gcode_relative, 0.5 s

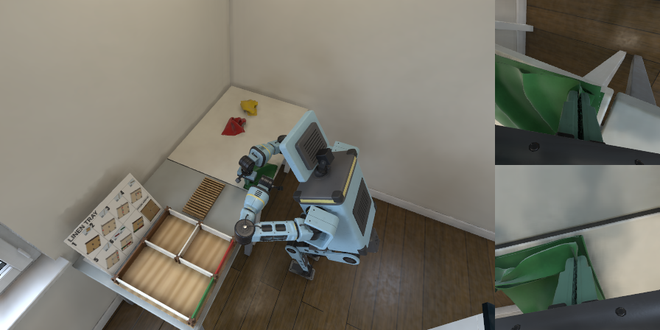R 538 42 838, 0 -10 -99, 100 3 0, 2. L 412 37 836, 9 -41 -91, -1 91 -41, 3. Base. Camera 143 949 2191, 26 -59 -77, -89 -45 4

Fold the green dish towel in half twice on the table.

T1 G91 G1 X-1.0 Y-0.4 Z1.8 A-0.1 B0.1 C0.0 S13.7
T2 G91 G1 X0.5 Y-0.2 Z0.1 A0.0 B0.0 C0.0 S0.0
